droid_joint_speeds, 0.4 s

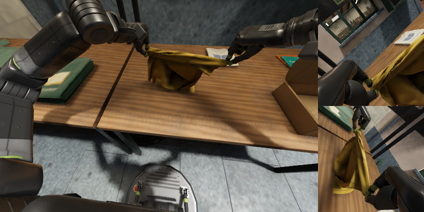R joints 100 62 -64 109 95 -61 -8, 529 -199 1023, 29 11 -95, 55 79 26, 0, tips 14 41 125, 17 52 126, 6 45 63, -11 43 56, -22 42 51. L joints 97 44 -63 113 56 -74 47, 568 112 1022, 32 -12 -94, -88 33 -35, 0, tips 16 -37 124, 16 -53 126, 6 -45 63, -10 -43 56, -22 -42 51. Torso joints 179. Base. Camera 156 9 1248, 56 8 -82, 11 -99 -2

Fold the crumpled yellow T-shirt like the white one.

[0.00, -0.01, 0.02, -0.01, 0.00, -0.02, 0.00, 1.00, 0.000, 0.000, 0.000, 0.000, 0.000, 0.000, 0.000, 0.000, 0.000, 0.000, 0.000, 0.000, 0.000, 0.000, 0.000, 0.00, -0.01, 0.02, -0.01, 0.01, -0.01, -0.01, 1.00, 0.000, 0.000, 0.000, 0.000, 0.000, 0.000, 0.000, 0.000, 0.000, 0.000, 0.000, 0.000, 0.000, 0.000, 0.000, 0.003, 0.000, 0.000, 0.000]
